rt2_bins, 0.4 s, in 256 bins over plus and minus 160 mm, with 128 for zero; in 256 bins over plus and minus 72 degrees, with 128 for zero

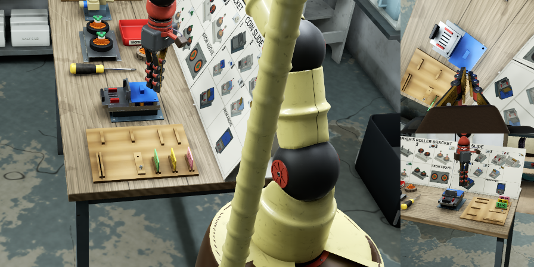R 679 -76 115, 0 0 -100, 30 -95 0, 5. Base. Camera -655 734 1113, 65 -48 -60, -53 -84 10

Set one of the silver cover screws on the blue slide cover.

0 128 127 121 128 128 128 241 128 128 128
